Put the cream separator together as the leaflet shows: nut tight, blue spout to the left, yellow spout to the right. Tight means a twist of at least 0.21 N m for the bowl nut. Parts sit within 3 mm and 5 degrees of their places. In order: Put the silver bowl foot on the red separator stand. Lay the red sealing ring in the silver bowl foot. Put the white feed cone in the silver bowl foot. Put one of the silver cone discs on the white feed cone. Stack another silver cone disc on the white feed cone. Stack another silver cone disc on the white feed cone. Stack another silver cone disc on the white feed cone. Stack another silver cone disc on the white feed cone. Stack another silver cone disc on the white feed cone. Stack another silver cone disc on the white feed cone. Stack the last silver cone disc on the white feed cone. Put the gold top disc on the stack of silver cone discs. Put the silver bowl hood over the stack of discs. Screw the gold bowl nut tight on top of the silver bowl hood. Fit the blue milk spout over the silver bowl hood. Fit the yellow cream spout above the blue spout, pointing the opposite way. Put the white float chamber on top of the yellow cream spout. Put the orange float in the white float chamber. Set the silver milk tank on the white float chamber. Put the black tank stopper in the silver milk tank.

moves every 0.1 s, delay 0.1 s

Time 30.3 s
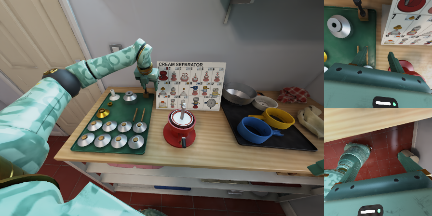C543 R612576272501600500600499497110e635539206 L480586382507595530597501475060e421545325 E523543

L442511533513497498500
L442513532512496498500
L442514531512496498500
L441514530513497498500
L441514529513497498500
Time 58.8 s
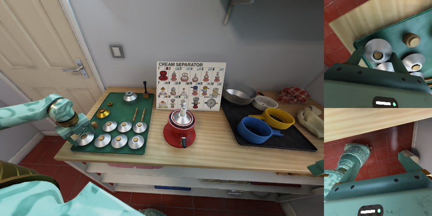C543 R612576272502600500600498497110e635540207 L405619322499600499563501578076e368545263 E523543

L523452503500499500500e502499509
L535452505e505498523
L546456506499498500500
L554462507499497500500
L559468508500497500500
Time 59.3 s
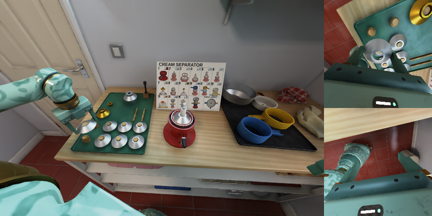C543 R612576272502600500600498497110e635540207 L419596324499600500561501579076e370544272 E523543

L562472509500497499500
L563474508500497499500
L563477507500497499500
L564479507500497499500
L565480507500497499500
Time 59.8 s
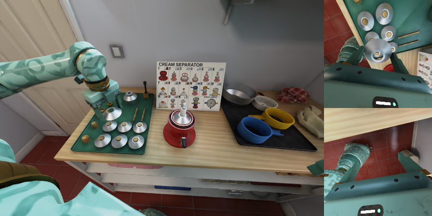C543 R612576272502600500600498497110e635540207 L452582328499600500556501583076e385536302 E523543

L566483506500496499500e556485541
L566486506500496499500e560486535
L567488505500497499500e563488529
L568490504501497499500
L568493503
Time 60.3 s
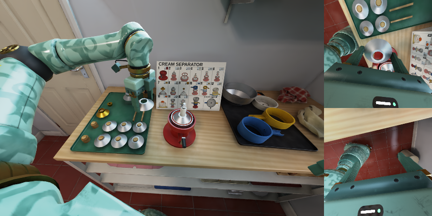C543 R612576272502600500600498497110e635540206 L487573332499600499551502586076e416528322 E523543

L567495502501498499500
L561497502
L551499502
L534503502
L519508501
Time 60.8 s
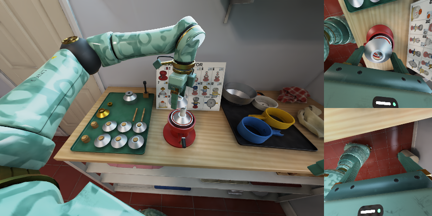C543 R612576272502600500600498497110e635540207 L519571334499600499548501588076e448525328 E523543

L508517501
L502525500
L500524500
L500518501
L500510500
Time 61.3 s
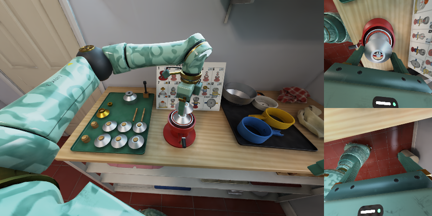C543 R612576272502600500600498497110e635540206 L525580334500600500548500587076e453531328 E523543

hold
hold
hold
L499500500
L498502500
L498507499
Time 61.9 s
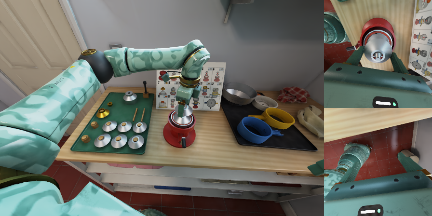C543 R612576272502600500600498497110e635540207 L525583334500600500548500588076e452533328 E523543

L499512499
L499518500
L499521501
L500518500
L500512499500500500514
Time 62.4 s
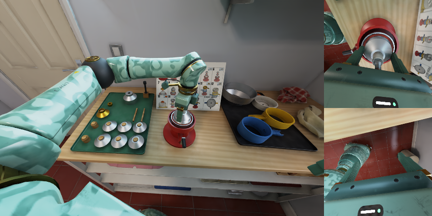C543 R612576272502600500600498497110e635540206 L524592334500600500548500588076e452538329 E523543

L500506499500500500512
hold
hold
L499498500
L499493500
L497488500
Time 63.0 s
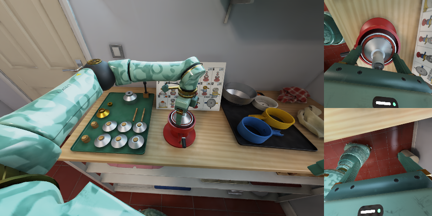C543 R612576272502600500600498497110e635540207 L524594334500600500548500588088e452540329 E523543

L488486502
L477487505500501500500
L460489508500503500500
L446492510500505500500
L437497511499506500500
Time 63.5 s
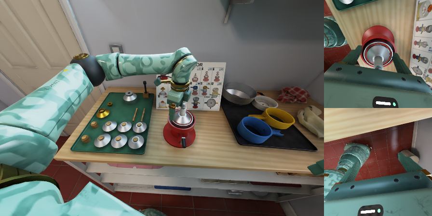C543 R612576272501600500600499497110e635540206 L511587337500600500551500586088e435535328 E523543

L435503510499508501504
L434510508500509501500
L435515506500509501500
L435520505499508501500
L436523504499508501500
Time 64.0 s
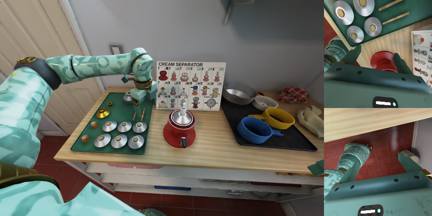C543 R612576272501600500600499497110e635540206 L480591342500600500562500578092e410537321 E523543

L438526503500509500500
L439528502500509500500
L439528501500507501500
L440527500500506501500
L448523500
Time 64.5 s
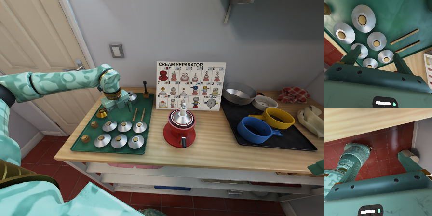C543 R612576272501600500600499497110e635540206 L443606343500600499574501567092e383542299 E523543

L458518500
L474514501
L488511500
L496505500
hold
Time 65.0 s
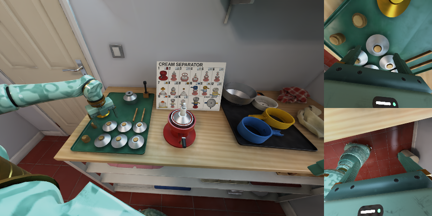C543 R612576272502600500600498497110e635540206 L427615343500600499576501566092e379543293 E523543

hold
hold
L500504500
L500509500
L500515500
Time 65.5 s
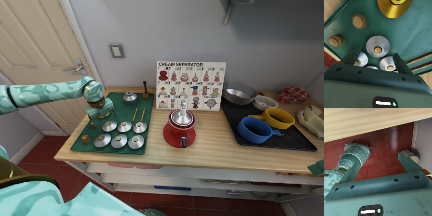C543 R612576272502600500600498497110e635540207 L427616343499600499575501566092e379543293 E523543

L500518500
L500515499
L500510499501500500478
L500505499
L500501500
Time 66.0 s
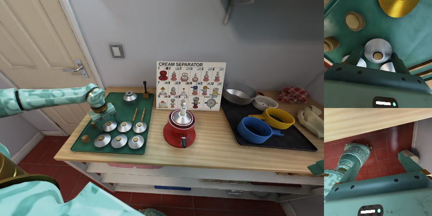C543 R612576272502600500600498497110e635540207 L427624343499600500575501566074e380545294 E523543

hold
L499499500
L499492500500500500495
L501482500
L506466499
L512454498500499500500
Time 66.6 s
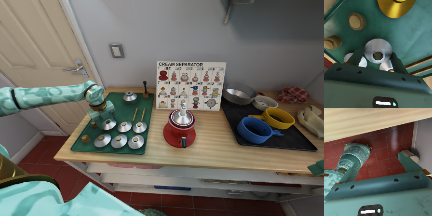C543 R612576272502600500600498497110e635540207 L427618343499600500575501566074e379544294 E523543

L525447497500497500500
L538446496499494500500e512489519
L549451496499493500500e522487529
L555456495499493500500e529486534
L560462495499492500500e536484537
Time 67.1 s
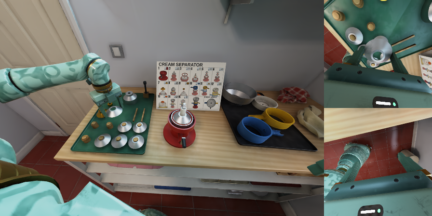C543 R612576272502600500600498497110e635540207 L445592342499600500569500572074e384539300 E523543

L562466495500492500500e542485537
L564470494500493500500e547487535
L565473494500493499500e551486531
L566477493500492499500
L566482492500492499500
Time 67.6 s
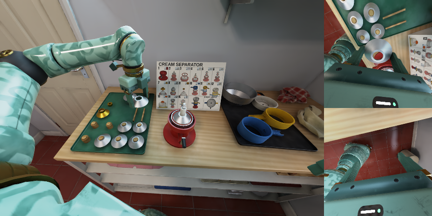C543 R612576272502600500600498497110e635540207 L480575339499600499558501582074e408531319 E523543

L568489492500493499500
L568496493500494499500
L563500493501496499500
L555502494
L539504496
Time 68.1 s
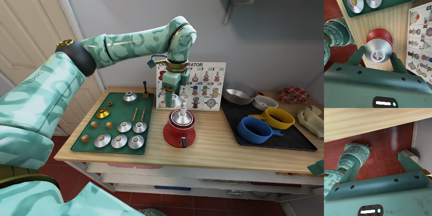C543 R612576272502600500600498497110e635540207 L515571335499600499549501587074e441527328 E523543

L523508498500500499500
L510517500
L503524500
L500524500
L499519500
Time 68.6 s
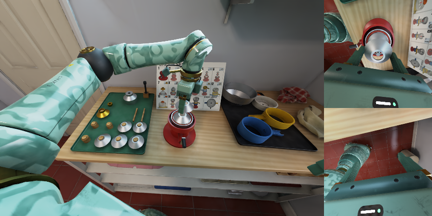C543 R612576272502600500600498497110e635540206 L525579334500600499549501587074e453531328 E523543

L499511500
hold
hold
hold
L500505499
L500511499
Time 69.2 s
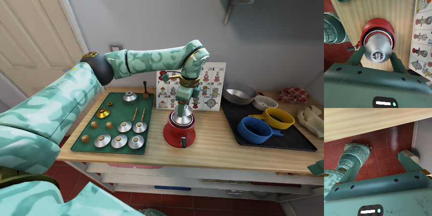C543 R612576272502600500600498497110e635540207 L525583334500600499549501587074e452535329 E523543

L500517499
L500520499
L500518499
L500512500500500500514
L499505500
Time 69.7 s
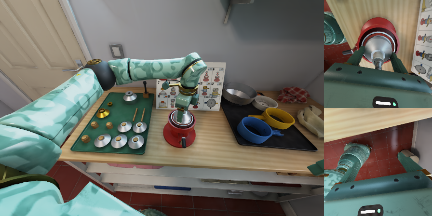C543 R612576272502600500600498497110e635540206 L525592334499600499549501587074e452541329 E523543

hold
hold
hold
hold
hold
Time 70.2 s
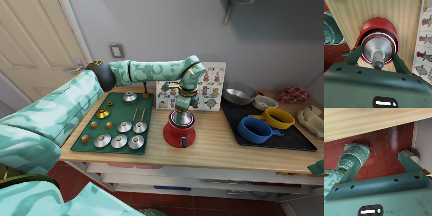C543 R612576272502600500600498497110e635540207 L525593334499600499549501587088e452541329 E523543

L499493500
L497487500
L488486502
L477488505
L460493509500503500500
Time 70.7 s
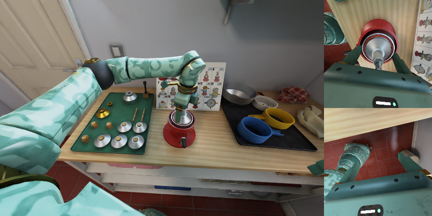C543 R612576272501600500600499497110e635540207 L522589335499600499549501587088e450539329 E523543

L445499511500505500500
L436506508500506500500
L433511503500508500504
L433515496500509501500
L433517491499509501500
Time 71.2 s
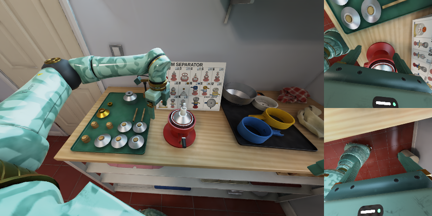C543 R612576272501600500600499497110e635540206 L494590339500600500557500582092e422539326 E523543

L433519487499509501500
L434520484500508501500
L435521481500508501500
L435521479500509501500
L436522479499508501500
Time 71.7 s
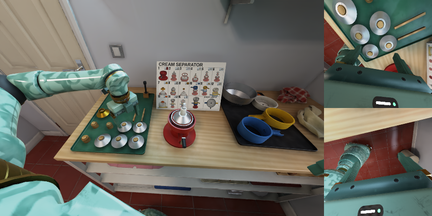C543 R612576272501600500600499497110e635540206 L458600332500600500569500572092e390542307 E523543

L439522480499506501500
L449520483
L460518486500501500500
L476515491
L489512496
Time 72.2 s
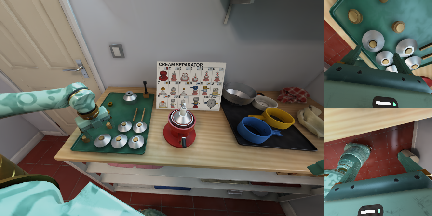C543 R612576272501600500600499497110e635540207 L429612322500600500576500565092e372541280 E523543

L496506499
L499502500
L500500499
hold
L500500500
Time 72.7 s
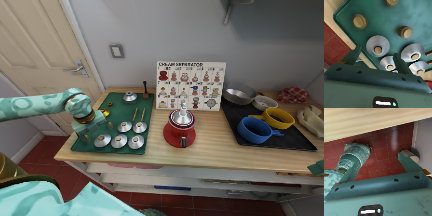C543 R612576272502600500600498497110e635540207 L426615321500600500576500565092e371541278 E523543

L500504500
L500509499
L500515499
L501518499
L501515499
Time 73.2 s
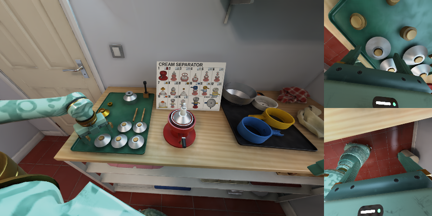C543 R612576272502600500600498497110e635540207 L426621320500600499576501565092e372542280 E523543

L500510500500500500478
hold
hold
hold
L500499500
L500493500
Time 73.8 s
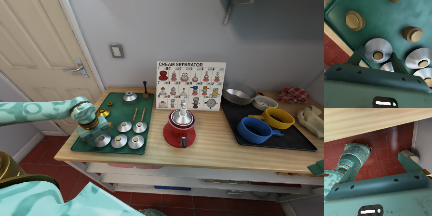C543 R612576272502600500600498497110e635540207 L426624321500600499576501565074e372542281 E523543

L500484500
L503469501
L509456503500499500500
L519448506500497500500
L530445510500495500500
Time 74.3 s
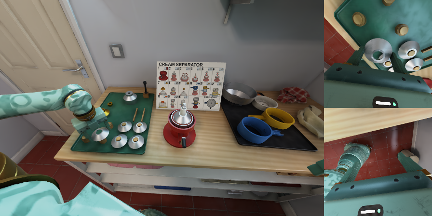C543 R612576272502600500600498497110e635540207 L428608322500600500575500566074e372541279 E523543

L539449513499494500500
L546455516499494500500e527496550
L551460518500493500500
L554463519500493500500
L556468518500493500500
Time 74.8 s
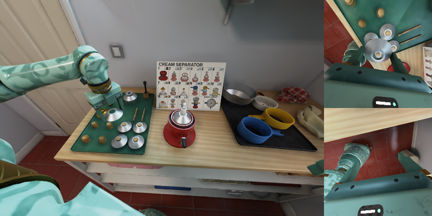C543 R612576272502600500600498497110e635540207 L452583330499600500566501575074e383539299 E523543

L557472517500493500500
L559475515501493500500
L562478512501493499500
L564484507501493499500
L565490502501493499500
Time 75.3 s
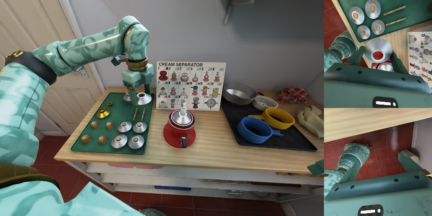C543 R612576272502600500600498497110e635540207 L487569338499600499555501584074e419531324 E523543

L566498496500494499500
L565504492500496499500
L558507491501498499500
L548508491
L532509494
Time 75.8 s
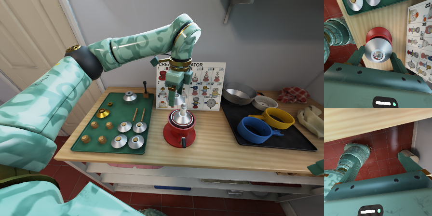C543 R612576272502600500600498497110e635540207 L517570335499600499549501587074e445530329 E523543

L517511497
L507518499
L502524499
L500523500
L499518500
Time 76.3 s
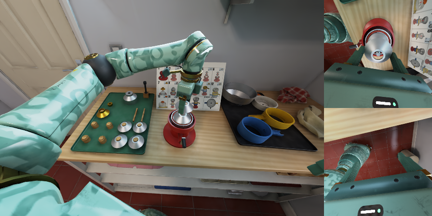C543 R612576272502600500600498497110e635540207 L525579334499600500549501587074e454536329 E523543

L499510500
hold
hold
hold
L500504499
L500510498
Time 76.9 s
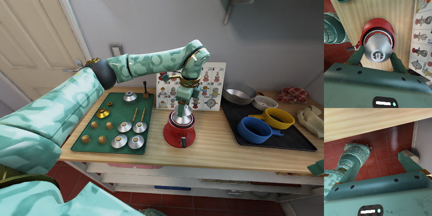C543 R612576272502600500600498497110e635540207 L525583334500600500549500587074e453539329 E523543

L500516499
L500519500
L500516500
L500511499500500500514
L499505499
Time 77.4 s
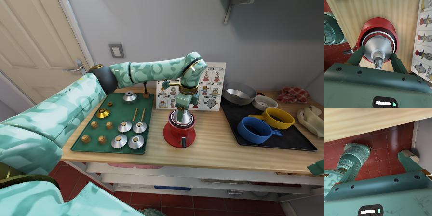C543 R612576272502600500600498497110e635540206 L525592334499600500549501587074e453545329 E523543

hold
hold
hold
L499494500
L496488501
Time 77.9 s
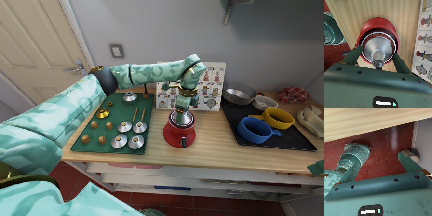C543 R612576272502600500600498497110e635540207 L525592334499600500549501587088e453545329 E523543

L486485504500501500500
L474482509500504500500
L461477514500517500500
L451475516500530500500
L446479514500538500500
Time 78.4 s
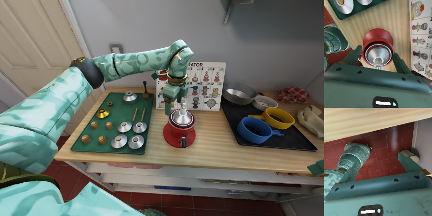C543 R612576272501600500600499497110e635540206 L511582339500600500563500577088e443539329 E523543

L444486511499542500504
L443495508499543501500
L443503505500543501500
L444511502500543501500
L445518500500543501500
